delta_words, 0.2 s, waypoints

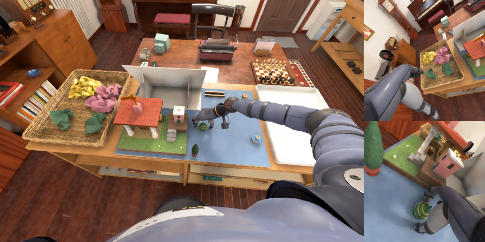R 118 685 425, 0 100 0, -97 0 22, 64, tips 15 7 125, 24 86 126, 6 86 125, -10 40 66, -21 39 60. L -523 248 178, 0 100 0, 20 0 -98, 96, tips 15 12 123, 21 -106 124, 4 -106 125, -13 -107 122, -28 -104 102. Base. Head -11 56. Camera 713, 0 83 56, 100 0 0

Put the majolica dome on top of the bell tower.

R right 0 close 7t500504500i500496500m500495500r500500499l500500499 L right 0 B500500500 E499500
